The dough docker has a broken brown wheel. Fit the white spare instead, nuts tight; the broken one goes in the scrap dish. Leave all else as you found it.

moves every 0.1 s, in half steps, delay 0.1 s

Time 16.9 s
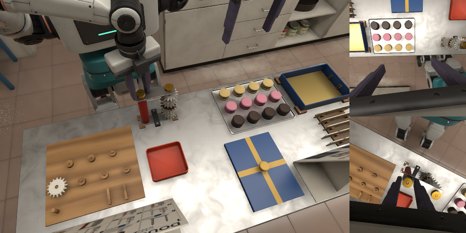C560 R477635344500600500593500536035e405547340 L554604375500600500408500461128e561560446

R500498502500614500500
R500500500500614500500
R500500500500612500500e508482530
R500498500500604500483e502494510
R498500500500566500500
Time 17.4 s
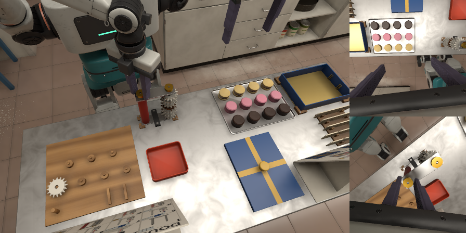C560 R477635344500600500576500435035e407542349 L554604375500600500408500461128e561560446

hold
hold
R500500500500500500500
hold
hold
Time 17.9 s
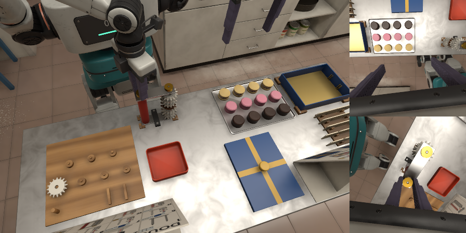C560 R477635344500600500562500421027e407541350 L554604375500600500408500461128e561560446

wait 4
R500502502
hold
hold
R500502500500452502500
R500502500500402502500
R500502500502386500500
